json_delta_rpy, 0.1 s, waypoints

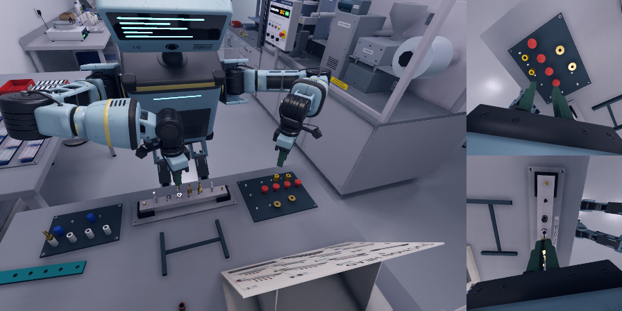R 419 -49 130, 0 0 -100, -97 -26 0, 7. L 433 320 152, 0 0 -100, 71 -70 0, 32. Base. Camera 947 -57 657, -73 27 -63, 30 95 6

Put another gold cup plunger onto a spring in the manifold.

{"right": {"position": {"x": -0.4, "y": -0.4, "z": -3.0}, "rotation": {"roll": 0.3, "pitch": 0.2, "yaw": 0.2}, "grip": 0.00}, "left": {"position": {"x": 0.0, "y": -0.2, "z": 0.2}}, "base": {"forward": 0.0, "left": -0.1, "turn_left": 0.0}}
